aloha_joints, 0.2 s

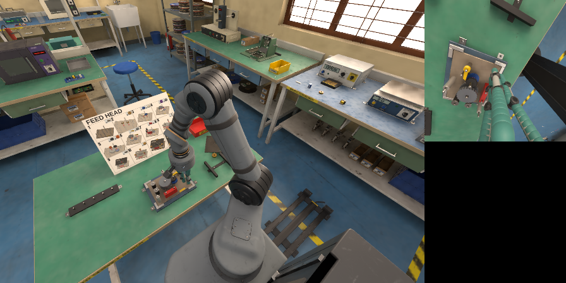R joints 54 -74 24 130 -7 30 37, 418 -29 62, 0 0 -100, -42 -91 0, 13. Torso joints 727. Base. Camera 5 122 762, 56 -40 -72, -58 -81 0
[0.935, -1.284, 0.421, 2.274, -0.129, 0.515, 0.649, 0.10, 0.727, 0.000, 0.000, 0.000]

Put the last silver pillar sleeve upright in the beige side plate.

[0.938, -1.288, 0.441, 2.278, -0.121, 0.487, 0.656, 0.05, 0.727, 0.000, 0.000, 0.000]
